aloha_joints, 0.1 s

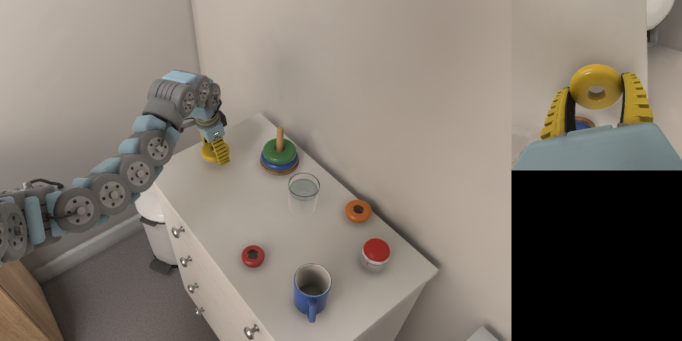R joints 4 16 28 14 33 -36 -145, 596 -422 35, 3 -10 -99, 95 31 0, 76. Torso joints 229. Base. Camera -307 -343 948, 65 -14 -74, -23 -97 -2
[0.078, 0.280, 0.486, 0.237, 0.578, -0.627, -2.532, 0.83, 0.229, 0.000, 0.000, 0.000]

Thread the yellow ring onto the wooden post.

[0.032, 0.289, 0.519, 0.227, 0.590, -0.632, -2.554, 0.79, 0.229, 0.000, 0.000, 0.000]
